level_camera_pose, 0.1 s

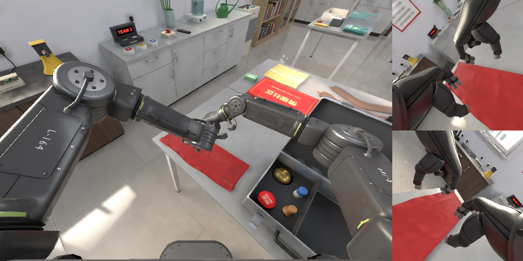R 60 529 437, 0 100 0, -94 0 34, 45, tips 12 11 105, 20 68 105, 6 69 106, -9 34 55, -18 33 50. L -7 529 363, 0 100 0, 43 0 -90, 45, tips 13 -10 104, 20 -68 105, 5 -68 105, -8 -33 55, -18 -33 50. Base. Head 0 50. Camera 1422, 0 77 64, 100 0 0
R515632359500600500406500534045t500500500i500500500m500500500r500500500l500500500 L498632341500600500543500410045t500500500i500500500m500500500r500500500l500500500 B500500500 E500500

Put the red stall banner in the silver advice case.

R515633359500600500406500534046r500500499l501500499 L498633341500600500543500410045
